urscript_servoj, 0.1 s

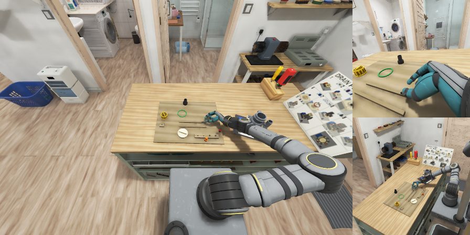R joints 87 72 63 113 14 24 -45, 477 -34 47, 3 81 -58, 100 -1 4, 7, tips 12 25 104, 13 53 105, 5 37 63. Torso joints 593. Base. Head 0 53. Camera 14 158 677, 60 0 -80, 0 -100 0
servoj([1.5180, 1.2571, 1.0934, 1.9738, 0.2437, 0.4112, -0.7802])
rq_move(233)
set_thumb([0.012, 0.025, 0.104])
set_index([0.013, 0.053, 0.105])
set_middle([0.005, 0.037, 0.063])
set_torso([0.593])
set_base([0.000, 0.000, 0.0000])
set_head([-0.0011, 0.9236])

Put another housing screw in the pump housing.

servoj([1.5164, 1.2629, 1.0905, 1.9744, 0.2420, 0.4068, -0.7839])
rq_move(232)
set_thumb([0.012, 0.026, 0.104])
set_index([0.012, 0.054, 0.105])
set_head([0.0012, 0.9238])
